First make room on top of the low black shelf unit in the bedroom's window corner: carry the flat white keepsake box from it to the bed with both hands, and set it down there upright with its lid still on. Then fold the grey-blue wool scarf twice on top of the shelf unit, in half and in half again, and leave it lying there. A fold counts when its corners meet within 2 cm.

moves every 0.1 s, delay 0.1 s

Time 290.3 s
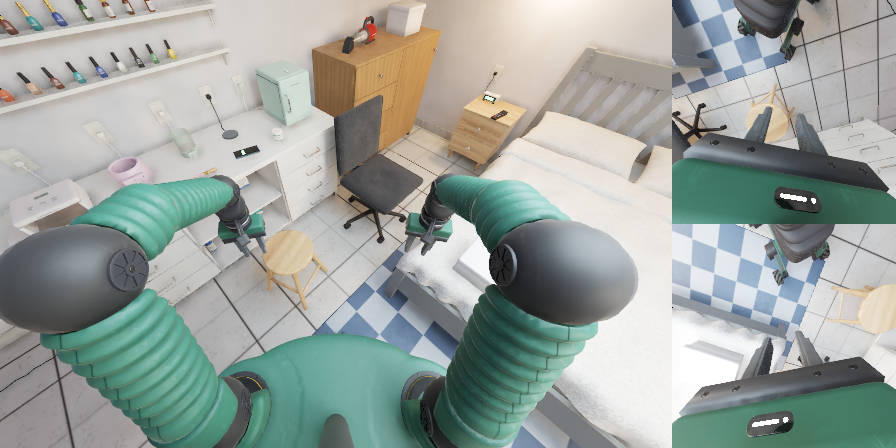C554 R563656337501600499403501525040e549547273 L438657338500600500403500476041e441547270 E500554

B495527579
B495527579
B495527578
B495527575
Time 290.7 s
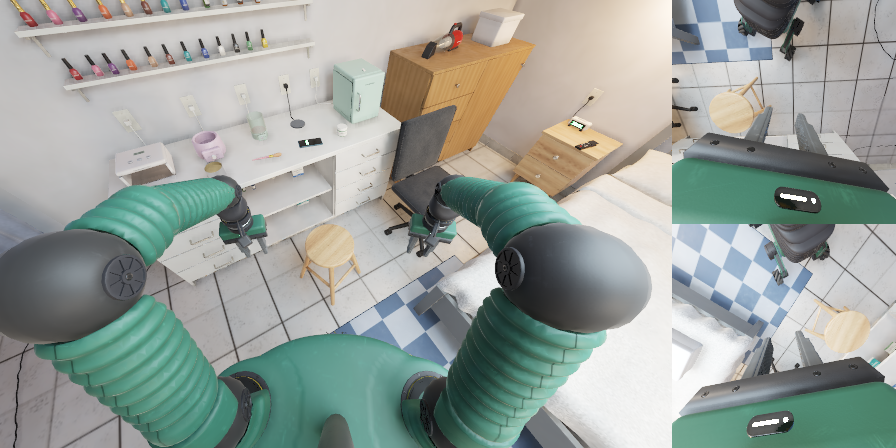C553 R565655337501600500403500526040e553547274 L440656338500600501403500477041e445547273 E500554

B496525573
B497523569
B497521563
B497519556
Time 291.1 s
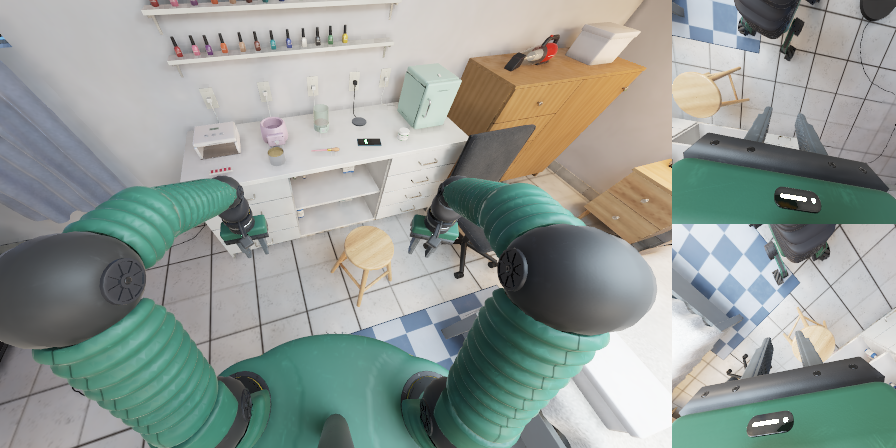C554 R568655334501600500403501525040e558547269 L443657336500600500403500476041e451547268 E500554

B497517549
B497516542
B498514534
B499510525
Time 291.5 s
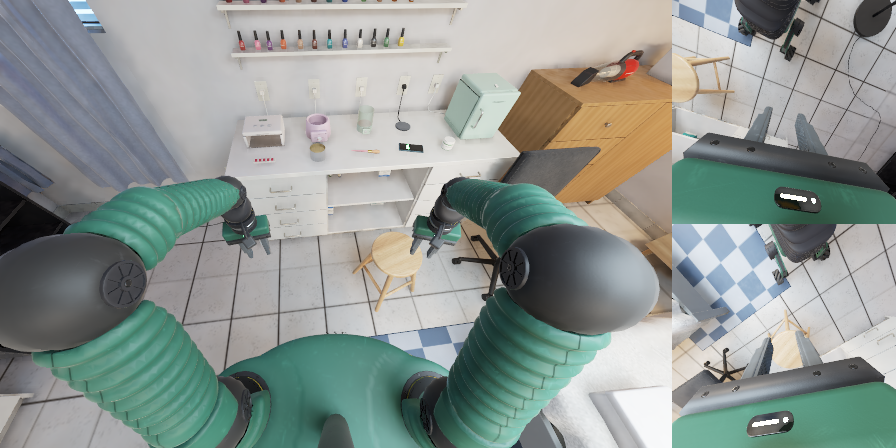C554 R569656334501600500403501526040e556547270 L443656336500600500403500477041e448546268 E500554

B499507516
B500503508
B501501505
B504502510
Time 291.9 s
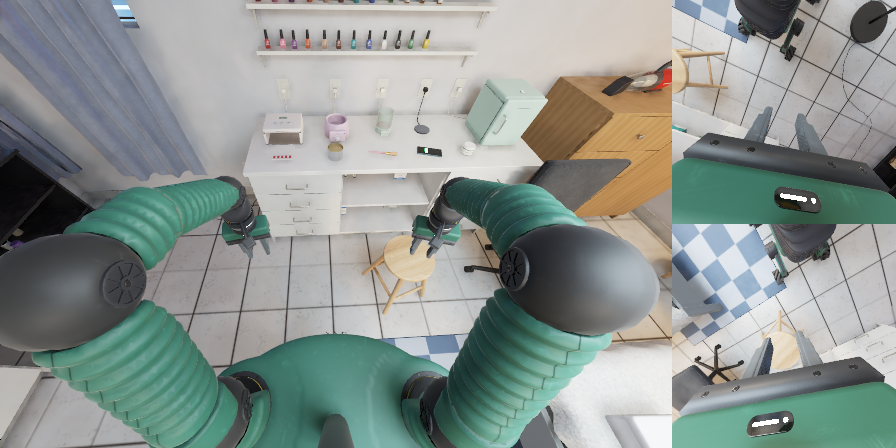C554 R569655334501600500403501525040e558547270 L443656336500600500403500476041e451546269 E500554

B508504519
B512505529
B515507538
B517508545
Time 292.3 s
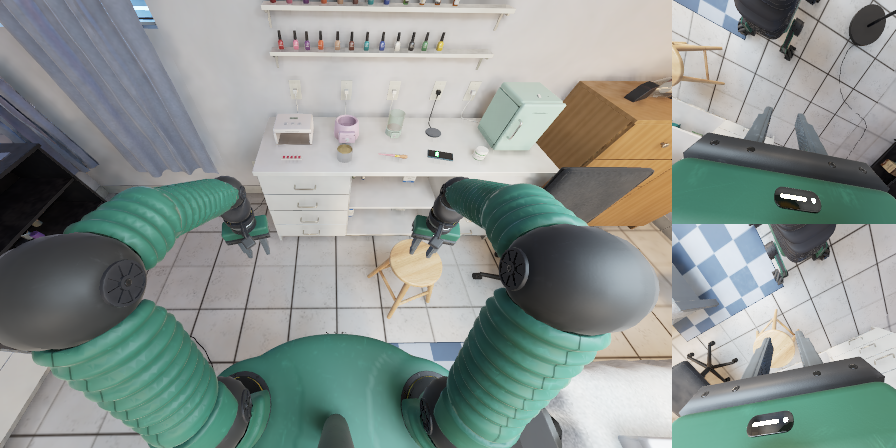C554 R568656335500600500403500526040e555547270 L442656336499600500403499476041e448547269 E500554

B520510552
B523510559
B525511564
B527513570
